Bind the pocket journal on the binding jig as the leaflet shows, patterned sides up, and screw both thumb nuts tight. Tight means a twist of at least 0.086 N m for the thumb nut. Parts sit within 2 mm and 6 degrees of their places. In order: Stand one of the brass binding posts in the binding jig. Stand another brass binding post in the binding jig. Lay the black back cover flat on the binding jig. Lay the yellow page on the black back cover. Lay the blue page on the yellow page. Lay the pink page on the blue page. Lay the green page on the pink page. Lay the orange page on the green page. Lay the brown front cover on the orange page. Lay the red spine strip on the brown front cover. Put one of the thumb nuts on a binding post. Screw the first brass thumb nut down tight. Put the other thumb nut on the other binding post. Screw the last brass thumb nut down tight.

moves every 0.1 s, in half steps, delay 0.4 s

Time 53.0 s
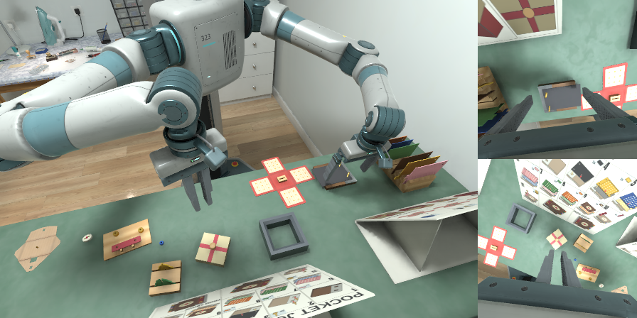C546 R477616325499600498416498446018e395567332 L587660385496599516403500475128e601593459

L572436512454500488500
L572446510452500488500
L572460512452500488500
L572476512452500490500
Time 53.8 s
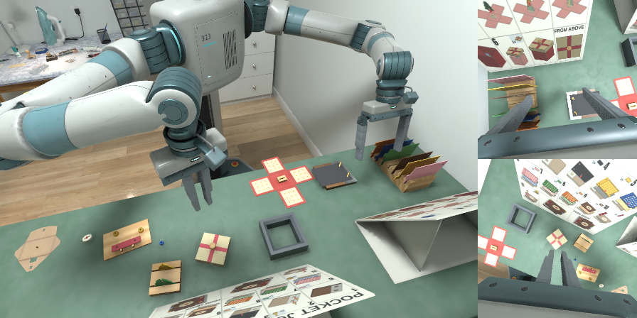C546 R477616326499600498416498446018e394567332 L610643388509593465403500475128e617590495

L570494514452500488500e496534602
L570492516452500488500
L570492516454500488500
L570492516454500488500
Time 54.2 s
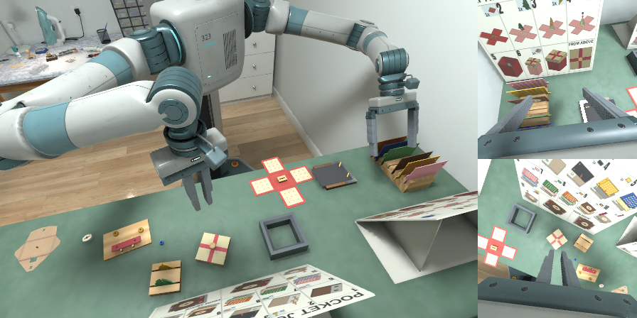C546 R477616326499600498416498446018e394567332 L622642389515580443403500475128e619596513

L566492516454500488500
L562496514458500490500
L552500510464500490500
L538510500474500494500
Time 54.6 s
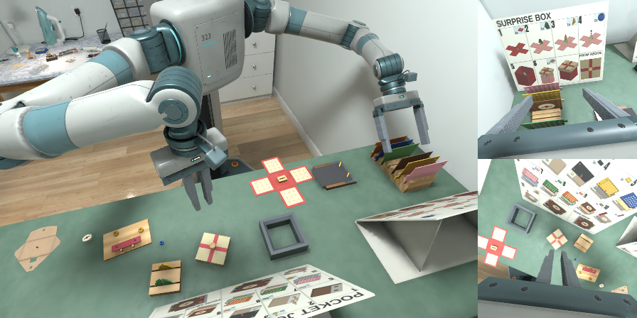C546 R477616326499600498416498446018e394567332 L633641391520562424403500475128e617602528

L524518494484500496500
L514520490
L506516492496498498500
L502510496
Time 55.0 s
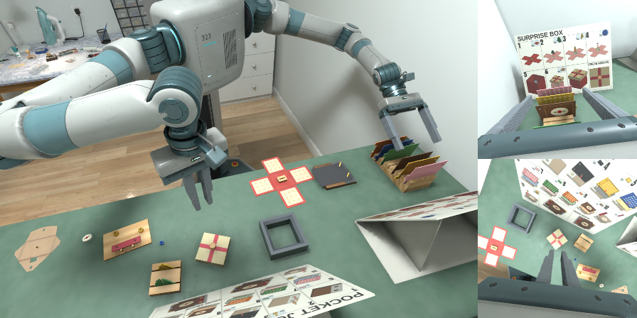C546 R477616326499600498416498446018e394567332 L643641393522544413403500475128e614607536

hold
hold
hold
hold
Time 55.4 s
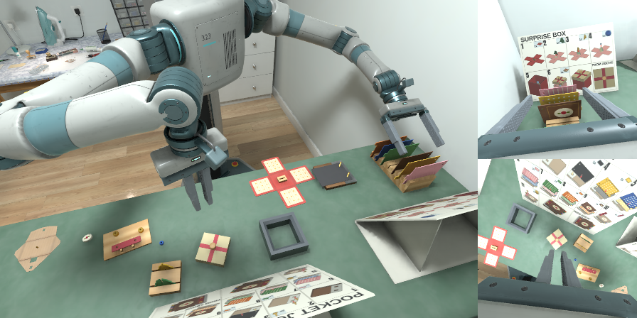C546 R477616326499600498416498446018e395567332 L645644391523541412403500475128e613610535

hold
hold
L496498500
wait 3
L500500498
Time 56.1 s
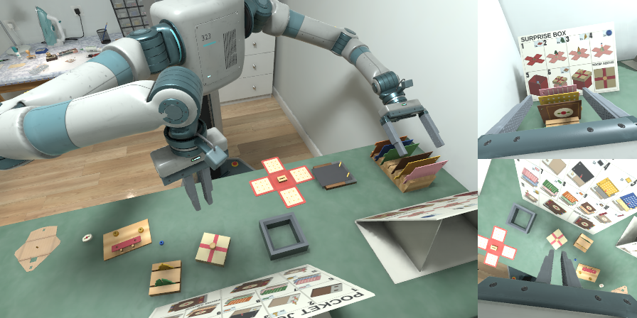C546 R477616326499600498416498446018e395567332 L645644391523541412403500474128e613611535

L502506494
L502512486
L504518480
L506518476
L506518476
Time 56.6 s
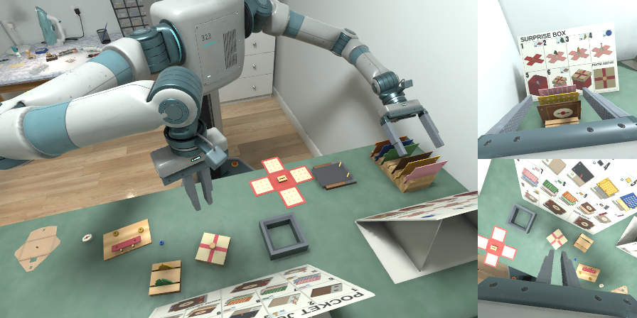C546 R477616326499600498416498446018e395567332 L644645391523541412403500474128e613611534

L504512480
L502508488
L500502494
L500500498
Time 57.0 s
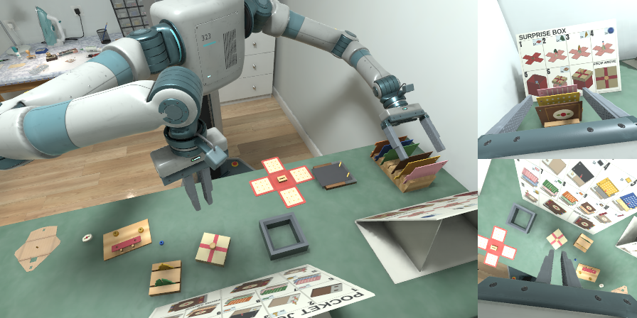C546 R477616326499600498416498446018e395567332 L645648387523540412403500475128e613613530

hold
L500498502500500500487
L498498502
hold
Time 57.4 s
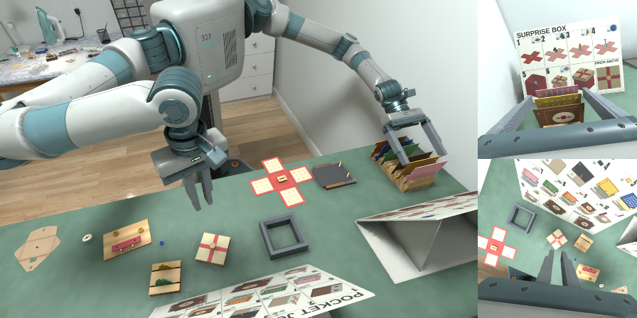C546 R477616326499600498416498446018e395567332 L646649385523541412403500474128e613614528

hold
hold
hold
L498490502
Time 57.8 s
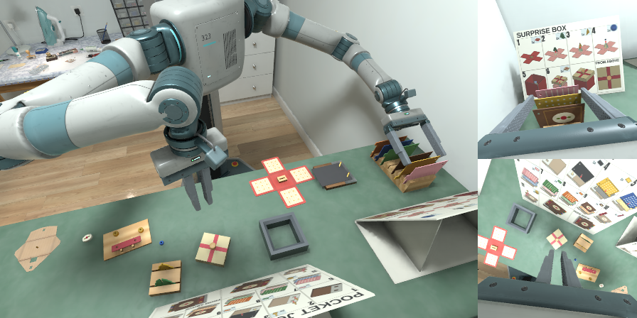C546 R477616326499600498416498446018e394567332 L646649385523541412403500474119e613614528

L498480500
L498460498502500500500
L496442494506500502500
L492426486512500504500
L486418478522500506500
L476418472528502506500e528416438
L468424472536502508500e524416426
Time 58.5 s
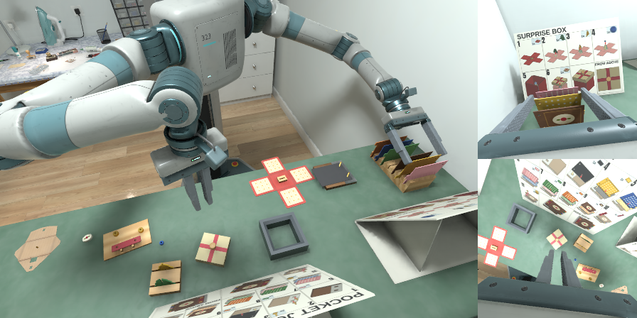C546 R477616326499600498416498446018e395567332 L646646385523541412403500474119e614611527

L456446480540500510500e518422424
L444470490542500512500
L434496500544500512500
L426510504546500512500
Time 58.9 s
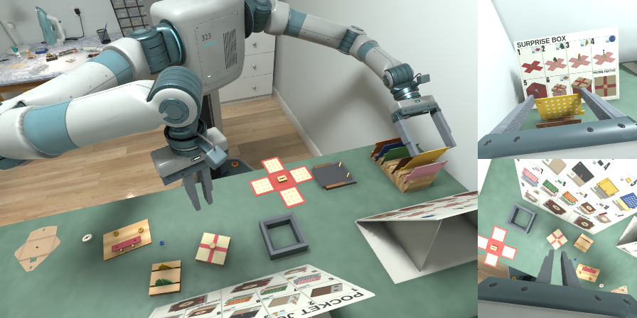C546 R477616326499600498416498446018e395567332 L644634381522551417403500474119e618600520

L422518508548500512500
L422520508548500512500
L422520510548500512500
L422518510548502512500
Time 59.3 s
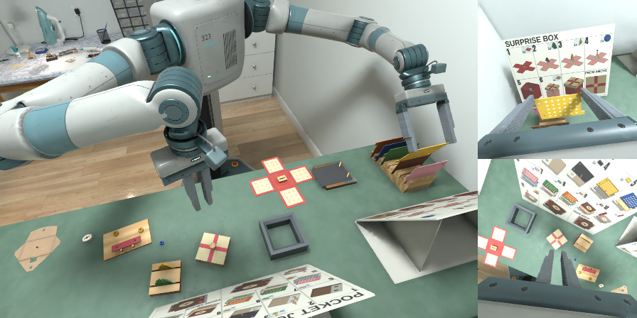C546 R477616326499600498416498446018e395567332 L635629379518570431403499474119e619590508

L422518512548500512500
L422518512548500512500
L422524512548500512500
L422534512546500512500
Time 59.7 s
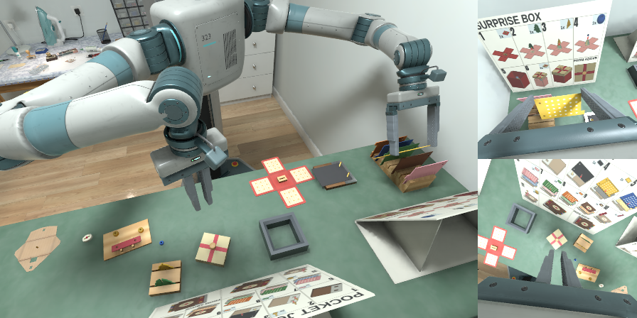C546 R477616325499600498416498446018e395567332 L623633379512587452403500474119e618584495

L420550512546500512500e458496402
L420564514546500510500
L422572514546500510500
L422576514546500512500
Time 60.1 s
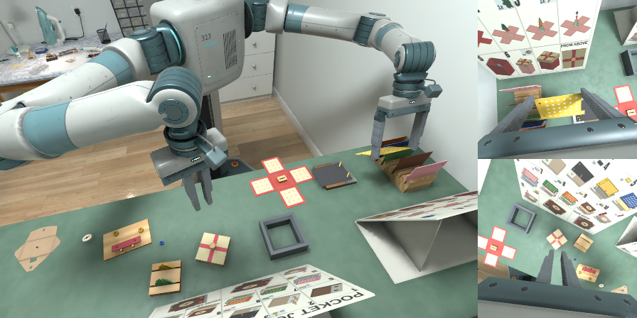C546 R477616325499600498416498446018e394567332 L610637381506597477403500474119e614581479

L422578514546500512500
L424576512546500512500
L432572510540500510500
L442564508534500508500
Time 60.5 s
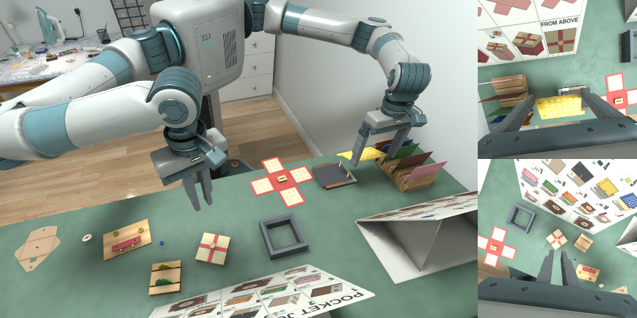C546 R477616325499600498416498446018e394567332 L597647382499600502403500474119e606583464

L460554508522502504500
L478544506512502502500
L492532506
L496522504
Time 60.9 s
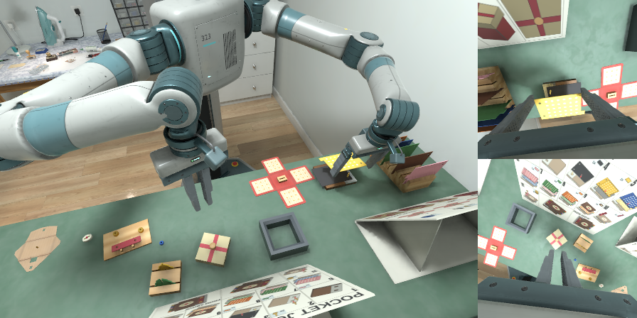C546 R477616325499600498416498446018e395567332 L586659383492596527403500474119e595590449

hold
L500504502
hold
hold
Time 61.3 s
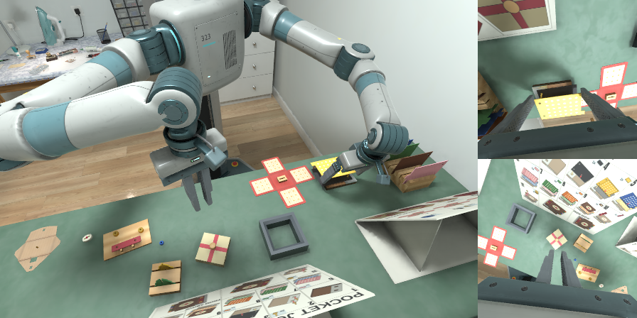C546 R477616325499600498416498446018e395567332 L582667384491593535403500475119e591594446

hold
hold
hold
L500496504
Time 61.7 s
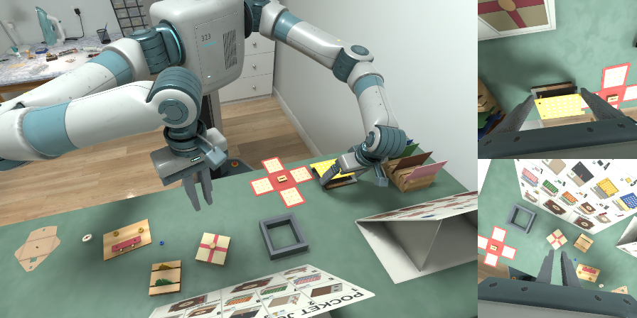C546 R477616325499600498416498446018e395567332 L582668384491594534403500475119e590594446

hold
L502496504
L502498504
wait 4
L498500504500498500500
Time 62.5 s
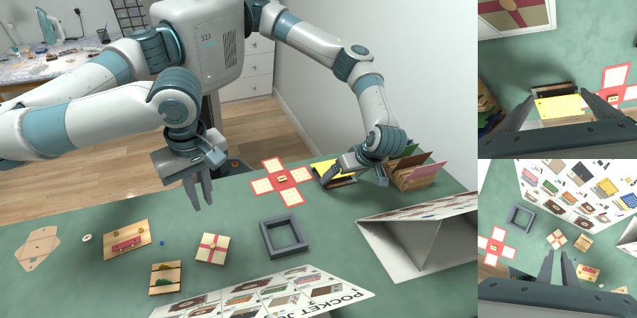C546 R477616325499600498416498446018e395567332 L582668384491594534403500475119e591594446

L498502504
L498504504
L500506504
L500508504
L500512504498500500500
L498516504496500500500
L500518504492500498500
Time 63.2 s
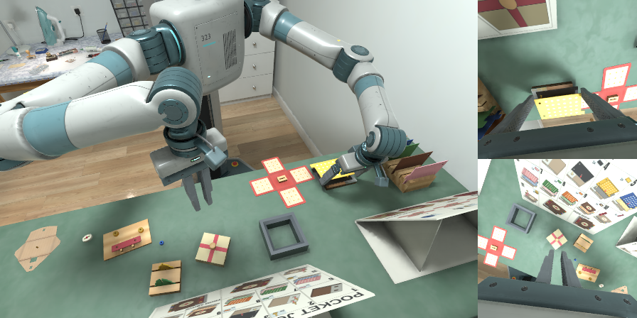C546 R477616325499600498416498446018e395567332 L582669384491593534403500474119e590595446

L500518502490500498500
L500514502e508500512
L498510502494500498500e504500504
R500498502
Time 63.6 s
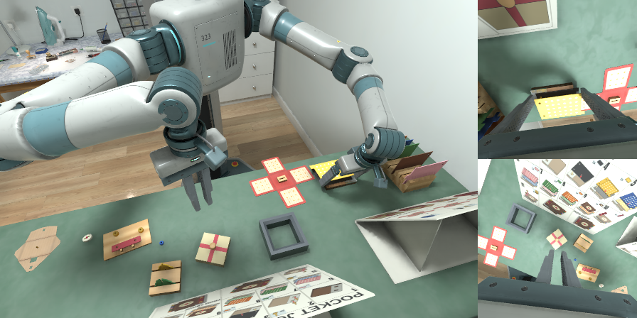C546 R477616325499600498416498446018e395567332 L582671384491594533403500474119e591596447

L500502502498500500500
hold
hold
L500498504
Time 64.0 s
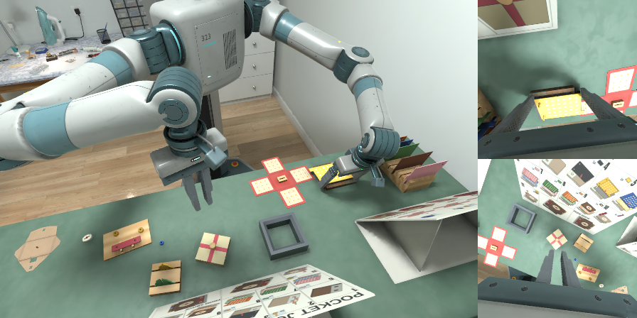C546 R477616325499600498416498446018e395567332 L582673384492595529403500474119e593596449

hold
L498498504500500500515
hold
hold
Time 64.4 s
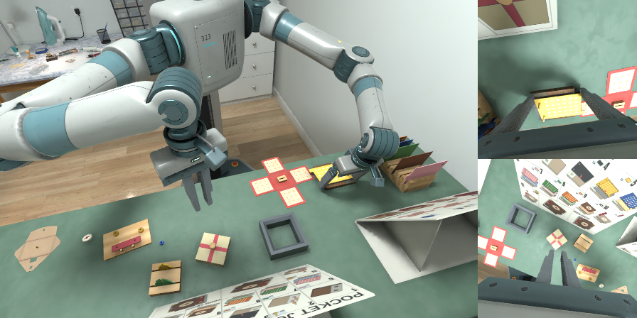C546 R477616325499600498416498446018e395568332 L582674384492595529403500474119e593597449

L500498502
L500492502
L500482502
L502466504498500500500
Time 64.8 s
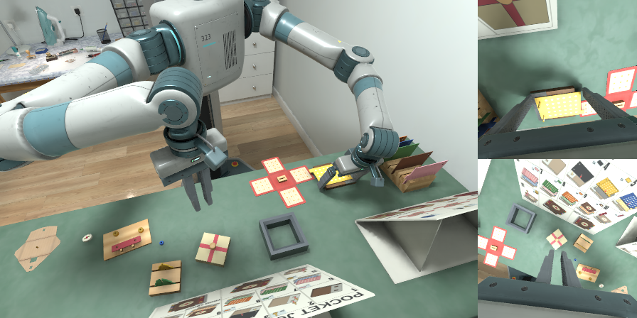C546 R477616325499600498416498446018e395568332 L582674384492595529403500474128e593597449

L508450506494500498500
L518438514488500496500
L530434522478500494500
L546436530468500492500
L554440536460500492500
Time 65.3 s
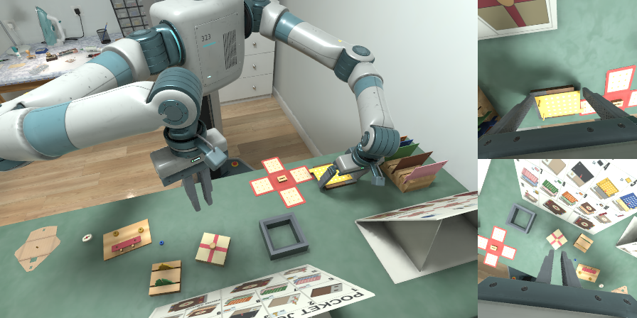C546 R477617325499600498416498446018e395568332 L582671384492595529403500474128e594595450

L560440540456500490500
L562440542454500490500e569476634
L562440542454500490500
L564440542454500490500
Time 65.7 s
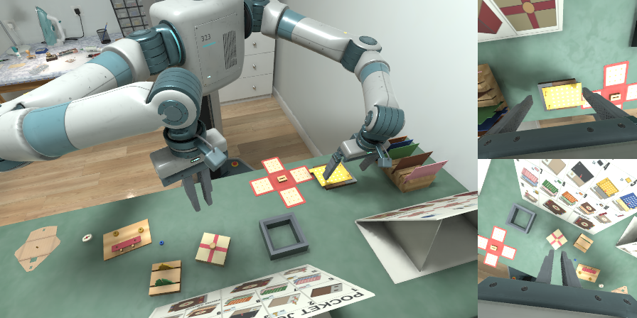C546 R477617325499600498416498446018e395568332 L587661387496599516403501474128e605590463

L562442542454500490500
L564446542454500488500
L562458542454500488500
L564474542454500488500
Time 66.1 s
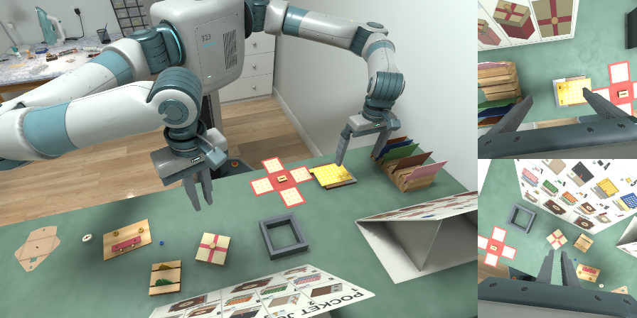C546 R477616325499600498416498446018e394568332 L597652394503600491403500474128e615586486

L564488542454500488500
L564498542454500488500
L562502542452500488500
L562504542452500488500
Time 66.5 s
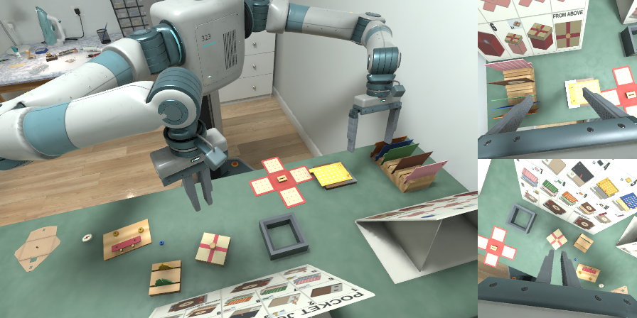C546 R477616325499600498416498446018e394568332 L607644400509593466403500474128e620587509

L560504544452502488500
L560504544454502488500
L560502544454500488500
L560502544454500488500
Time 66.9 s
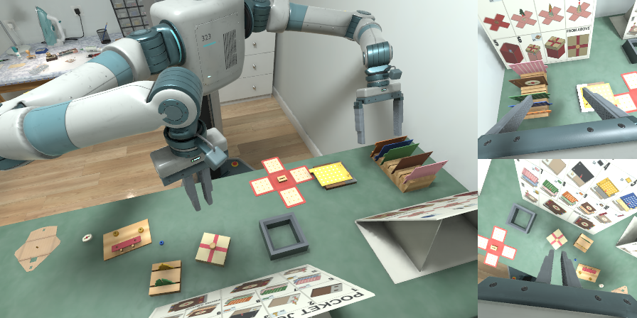C546 R477616325499600498416498446018e395568332 L618643406515581443403500474128e618593532

L558504542456500488500
L552506538460500488500
L540512526468500492500
L526520510478500494500
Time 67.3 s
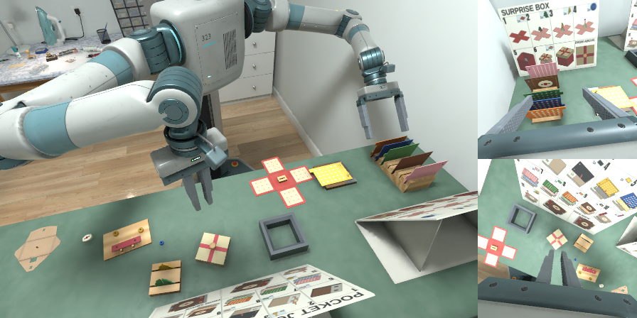C546 R477616326499600498416498446018e395568332 L628644413520562424403500474128e613597551

L514522498
L506522492
L504514494
hold
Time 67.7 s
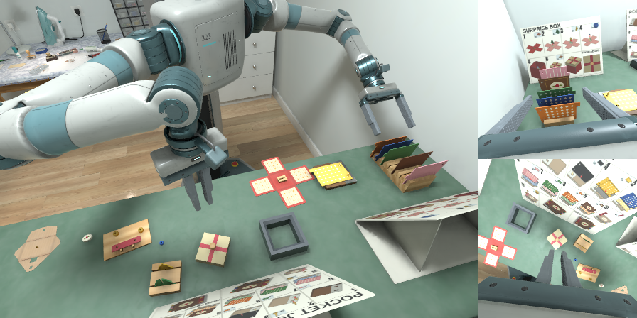C546 R477616326499600498416498446018e395568332 L636646419523544413403500475128e609601560

hold
hold
hold
hold
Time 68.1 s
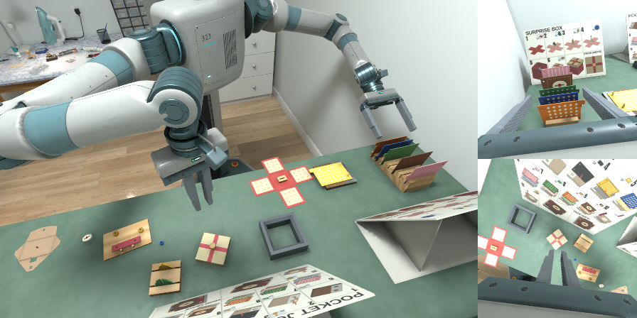C546 R477616325499600498416498446018e395568332 L638649418523541412403500475128e608604559

L498498500
L496498500
hold
L496498500
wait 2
L500502498
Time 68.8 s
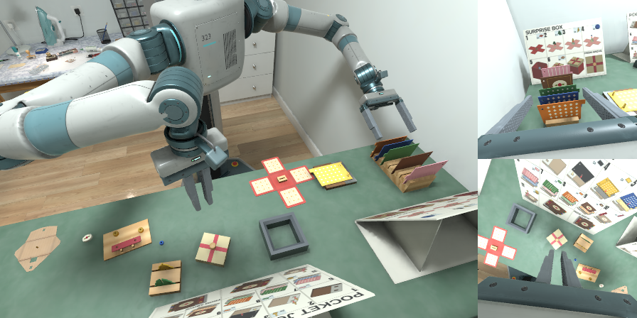C546 R477616326499600498416498446018e395568332 L638650417523541412403500475128e608604559

L500506492
L502512486
L504516478
L506518474
L506518474
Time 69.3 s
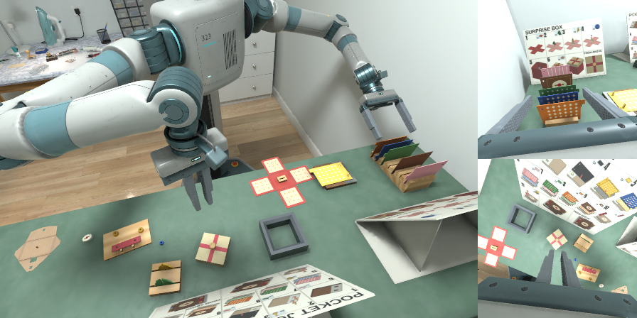C546 R477616326499600498416498446018e395568332 L638650417523541412403500475128e608604559

L504514480
L502510486
hold
hold
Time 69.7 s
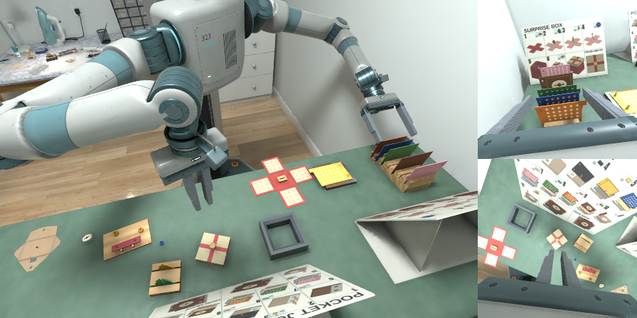C546 R477616326499600498416498446018e395568332 L639653413523541412403500475128e609607555

hold
L498498500498500500487
hold
hold
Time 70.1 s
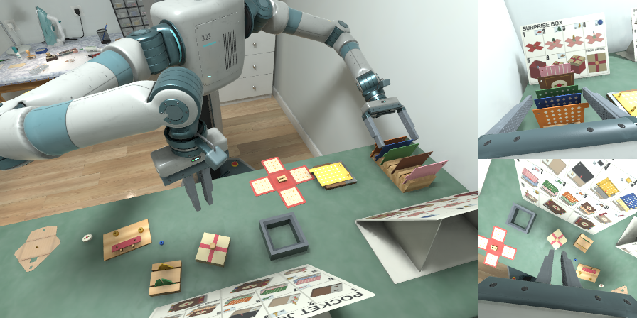C546 R477616326499600498416498446018e395568332 L639654411523541412403500475128e609609553

L498498502500500500500
hold
hold
L498490500e506488494
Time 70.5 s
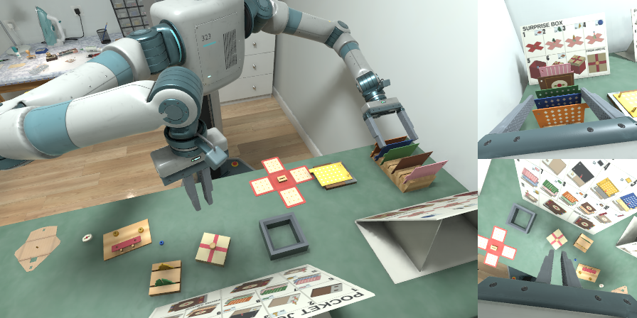C546 R477616326499600498416498446018e395568332 L639654411523540411403500475119e609609553

L498480500
L498460498502500500500
L496444494506500502500
L492426486512500504500
L484416476520500506500
L478418470528500506500
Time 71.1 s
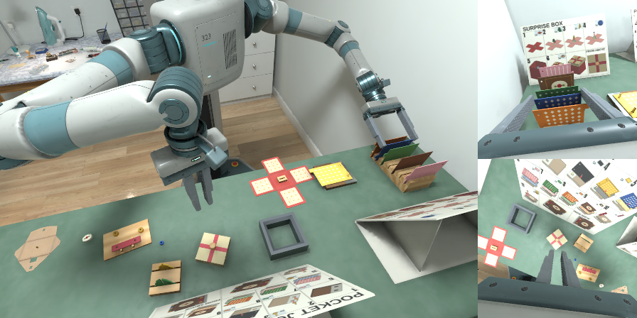C546 R477616326499600498416498446018e395568332 L639653411523541412403500474119e610607553

L468426468536502508500
L458448468540502510500
L446472470544502512500
L438496474546502512500
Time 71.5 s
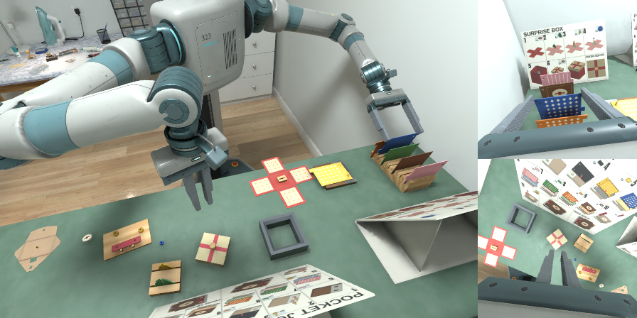C546 R477616326499600498416498446018e395568332 L638642408523547415403500474119e614597548

L432510474546500512500e520460392
Re502496500 L430516476548500512500e514464382
L430518476548500512500e509468374
L430518476548500512500e503470370
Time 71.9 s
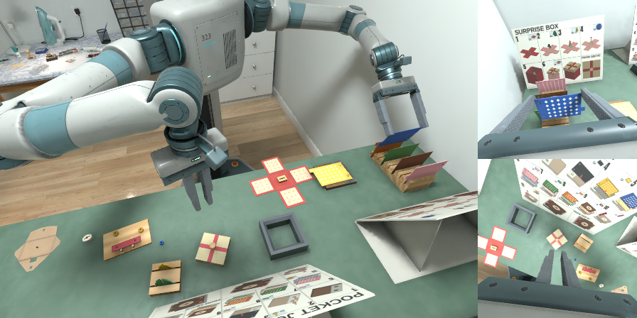C546 R477616326499600498416498446018e395568332 L632634403519566427403500474119e619588535

L428518476548500510500
L428518478548500510500
L428518478546500510500
L430522478546500512500
